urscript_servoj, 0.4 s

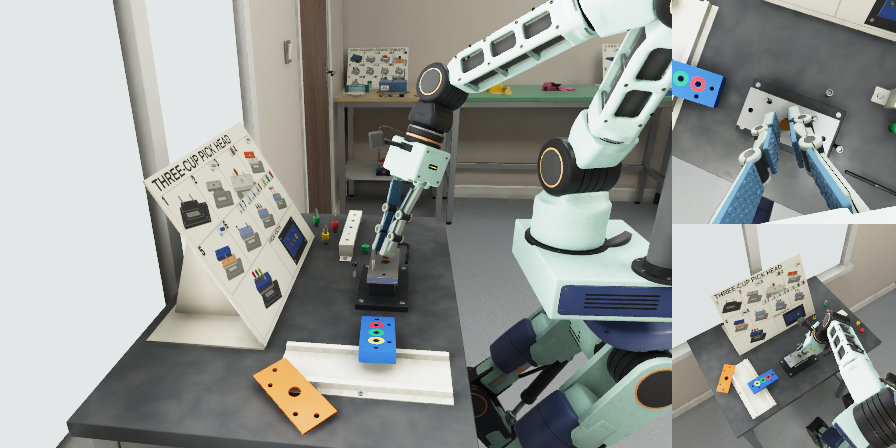R joints 76 -38 69 141 66 55 100, 377 106 944, 32 20 -92, 53 -85 0, 13. Torso joints 280. Camera 389 923 1314, 9 -92 -38, -100 -8 -2
servoj([1.3242, -0.6559, 1.1991, 2.4660, 1.1480, 0.9543, 1.7496])
rq_move(232)
set_torso([0.280])

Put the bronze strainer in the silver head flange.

servoj([1.3286, -0.6760, 1.1843, 2.5248, 1.2663, 0.9557, 1.6319])
rq_move(255)
set_torso([0.279])
